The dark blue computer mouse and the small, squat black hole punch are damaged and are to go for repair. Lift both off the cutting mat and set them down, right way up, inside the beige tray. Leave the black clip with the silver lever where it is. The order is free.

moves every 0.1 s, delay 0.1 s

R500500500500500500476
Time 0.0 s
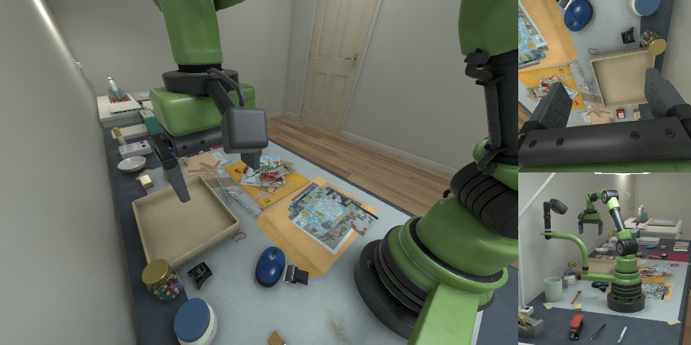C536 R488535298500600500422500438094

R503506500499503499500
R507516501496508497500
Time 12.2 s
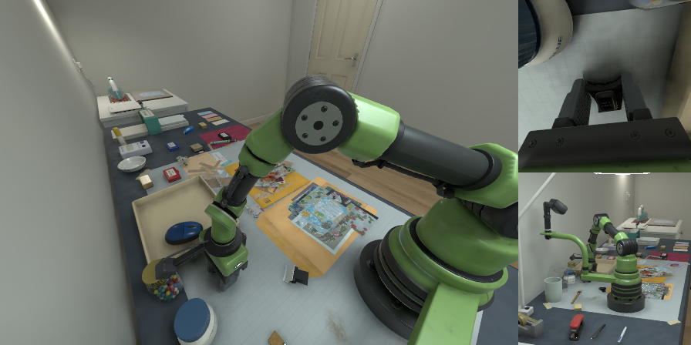C536 R481601293487598488431500572042

R502489501
R502479502
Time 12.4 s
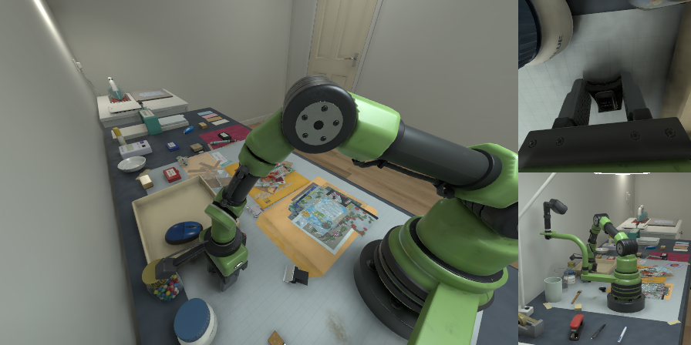C536 R481601293487598488431500572041

R501473503
R501476502
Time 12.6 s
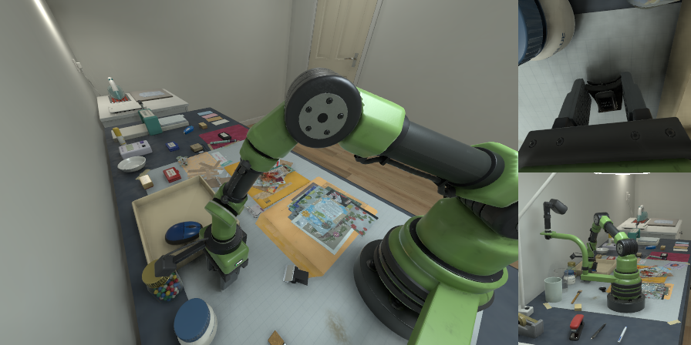C536 R481597294487598488431500572041

hold
hold
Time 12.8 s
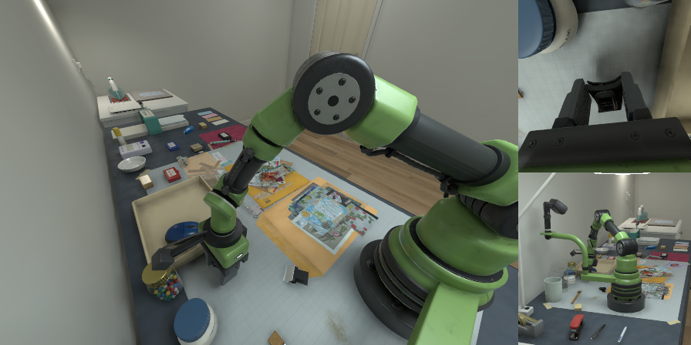C536 R481593294487598488431500572041

hold
hold
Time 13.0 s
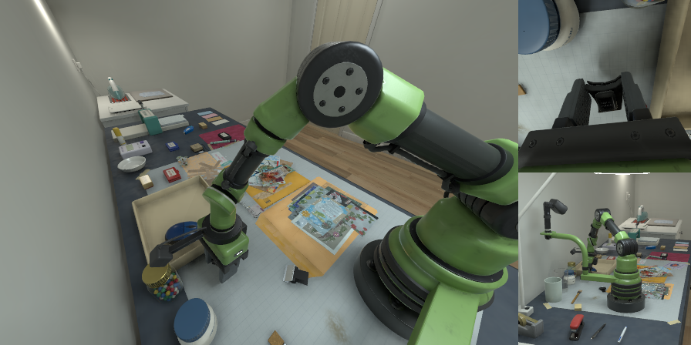C536 R481592294487598488431500572041

R494492514500502500500
R488484529500504500500
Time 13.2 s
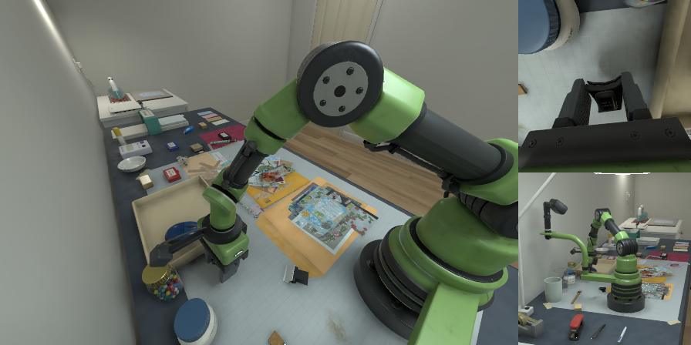C536 R481592295487598488431500572041

R480479547500507500500
R475481559500509500500
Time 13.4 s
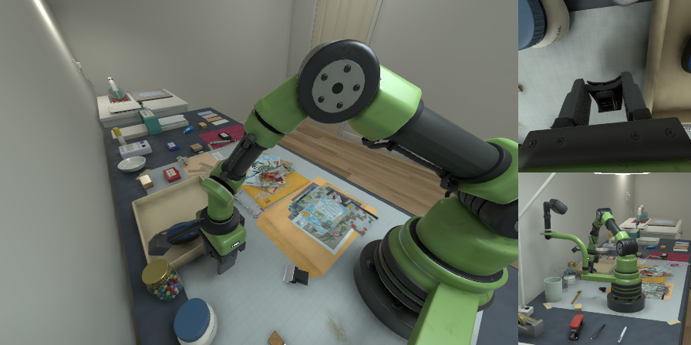C536 R478589301487598488433500574041

R473488566500511500500
R474496567501511500500
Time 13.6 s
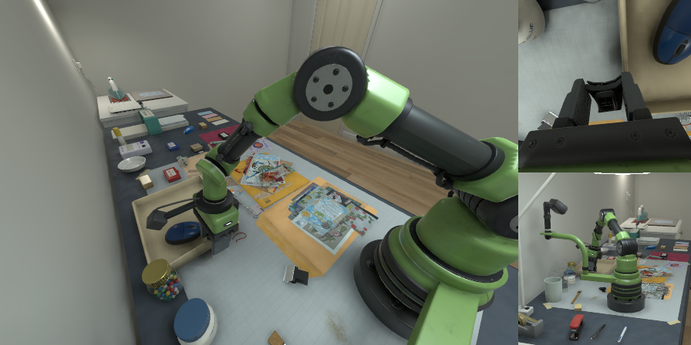C536 R474586311487598488437501578041

R479511558501509500500
R483525545501507500500
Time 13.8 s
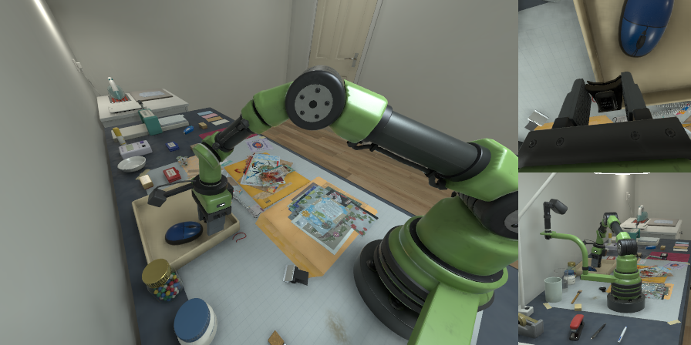C536 R470587321486598489442501581041

R489533528
R493534514
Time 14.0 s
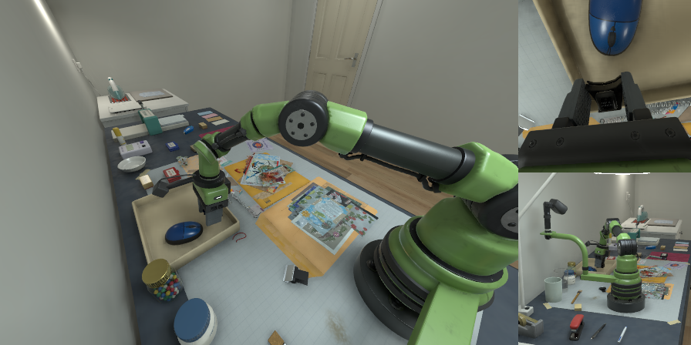C536 R468591327486599490444501583041

R496528505
R498521502
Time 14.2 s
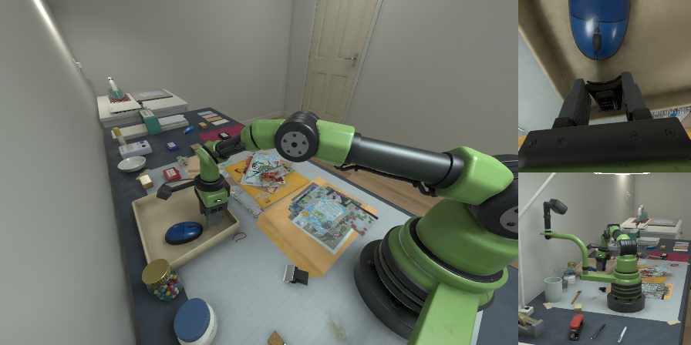C536 R467596328486599490445500583041

R499513501
R499508500500500501515
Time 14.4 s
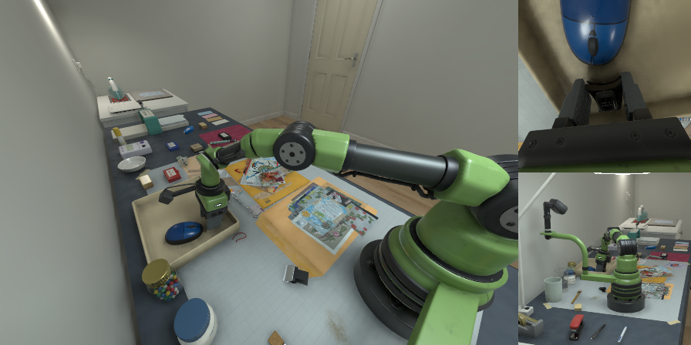C536 R467599328486599490445500583041

R499504500
hold
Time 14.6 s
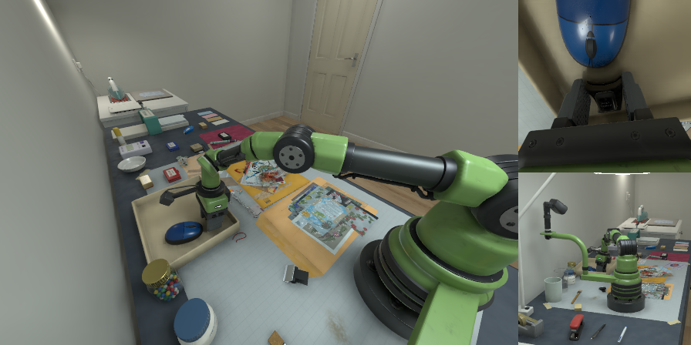C536 R467600328485598490445500583056

hold
hold
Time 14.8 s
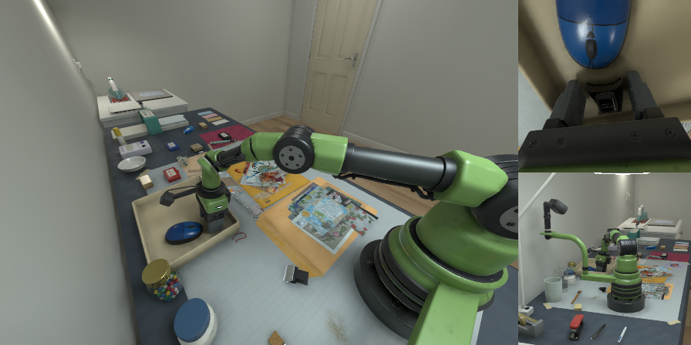C536 R467600328485598490445500583056

hold
R500485500
R502469500
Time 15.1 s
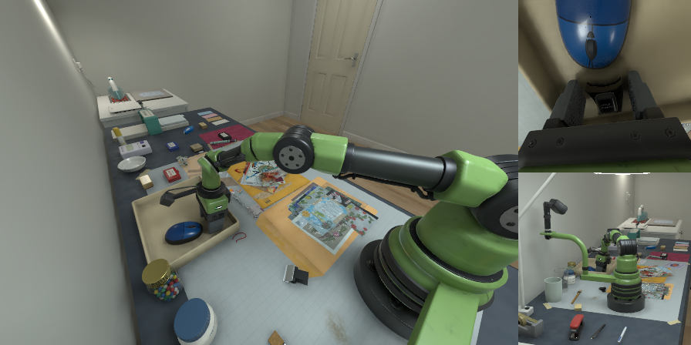C536 R467600328485598490445500583056

R508451497
R517443493500500499538
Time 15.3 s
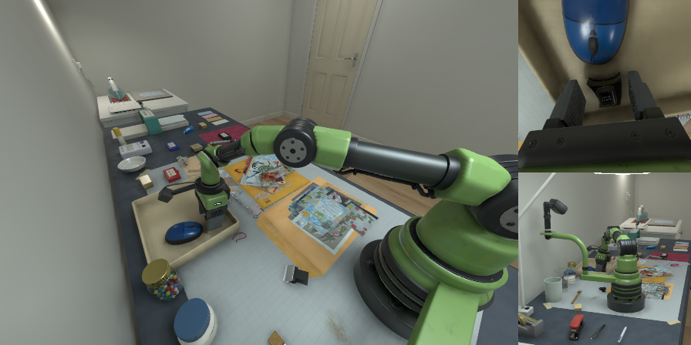C536 R467593328485598490445500583056

R529447488
R540457485
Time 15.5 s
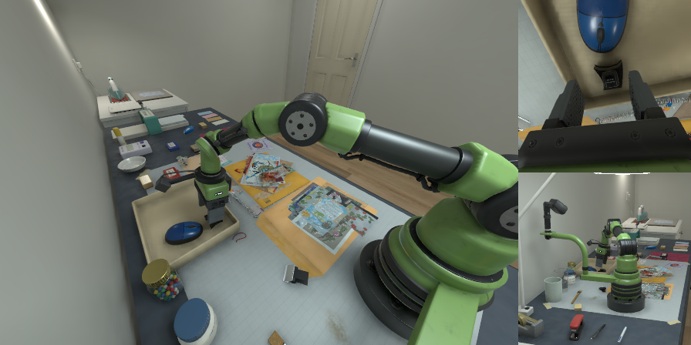C536 R471584327485598491445500583080

R542471484
R537481485
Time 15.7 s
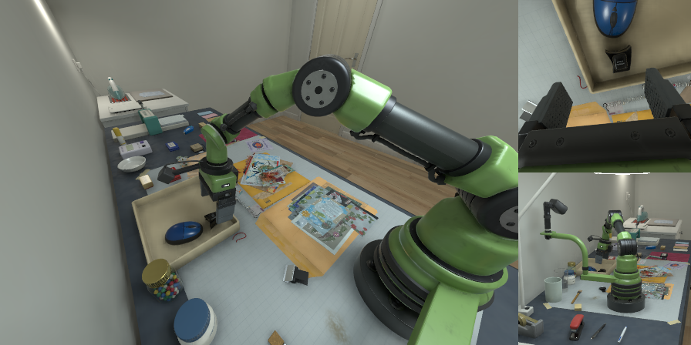C536 R477578324485598491445500583094

R525490489
hold
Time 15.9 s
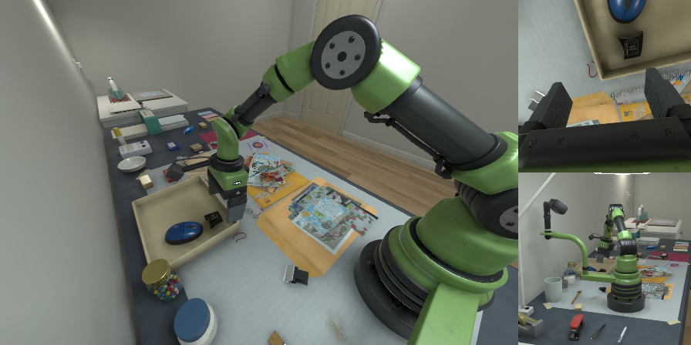C536 R482576322485598491445500583094

hold
R501500499500500500500
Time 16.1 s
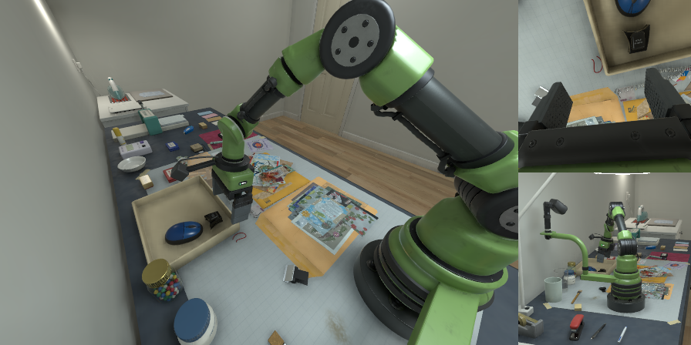C536 R484576321485598490445500583094

hold
R500500500
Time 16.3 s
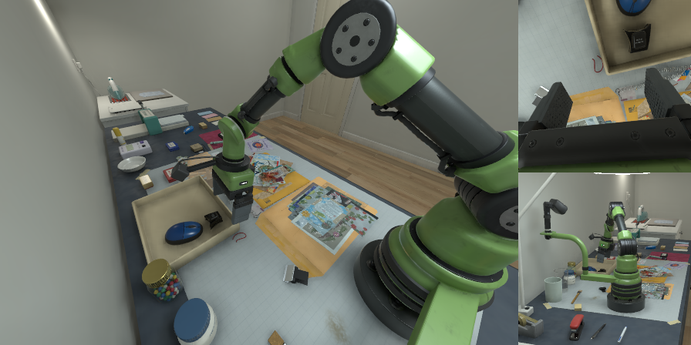C536 R484576321485598490445500583094

hold
hold
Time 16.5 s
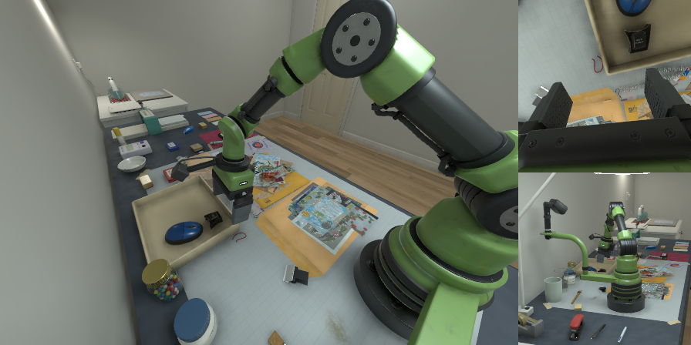C536 R484576321485598491445500583094

hold
hold
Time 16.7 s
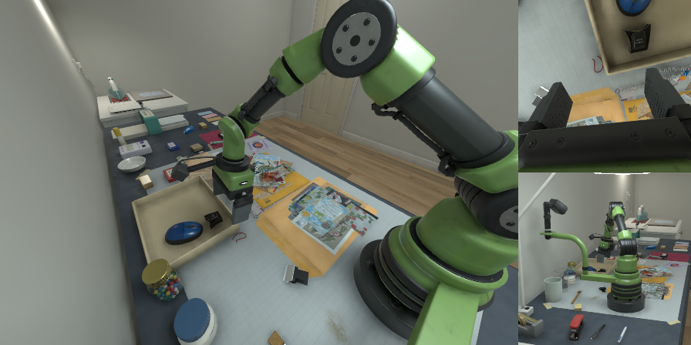C536 R484576321485598490445500583094

hold
hold
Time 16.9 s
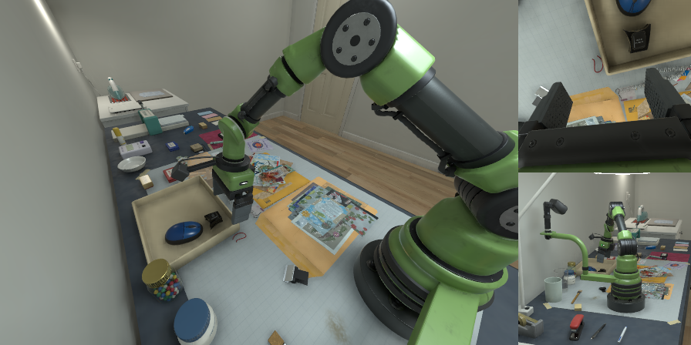C536 R484576321485598490445500583094

done
